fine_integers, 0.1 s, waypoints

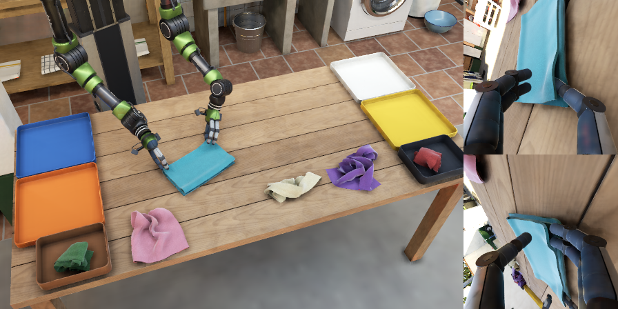R 539 -114 43, 67 10 -73, -74 12 -66, 27, tips 0 -22 146, 12 22 147, -12 21 147. L 541 111 44, 59 -61 -52, -66 0 -75, 26, tips 0 22 145, 12 -21 147, -12 -21 147. Base. Camera 1622 -606 1393, -53 41 -74, 62 79 0
53894,-11390,4317,-16681,18205,-5470,2660,0,-2223,14555,1152,2161,14657,-1151,2134,14678,54077,11138,4387,-15592,21185,-14598,2622,0,2200,14543,1151,-2141,14665,-1151,-2123,14655,0,0,0

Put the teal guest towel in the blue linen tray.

51835,-11671,4579,-16681,18192,-5490,2676,0,-2214,14559,1152,2123,14643,-1152,2127,14685,51402,11317,4581,-15660,21222,-14454,2622,0,2255,14543,1151,-2145,14699,-1152,-2155,14676,11,0,0
